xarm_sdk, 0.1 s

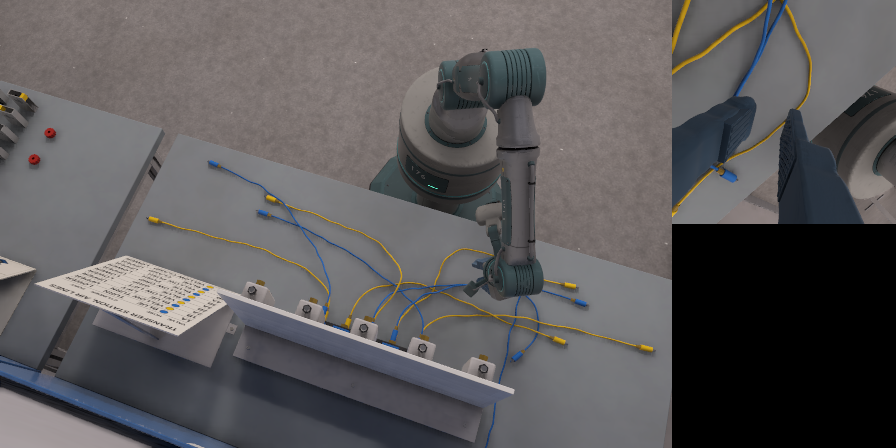R 393 285 100, -25 -31 -92, -55 -73 40, 26. Base. Camera 898 319 1437, -27 -26 -93, -60 80 -5
arm.set_servo_cartesian([392.6, 285.3, 99.8, 156.6, 0.9, -37.4])
arm.set_gripper_position(243)
base.move(0.0, 0.0, 0.0)

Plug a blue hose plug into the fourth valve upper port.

arm.set_servo_cartesian([373.0, 307.1, 95.5, 157.0, 0.8, -26.8])
base.move(0.2, 0.1, 0.0)
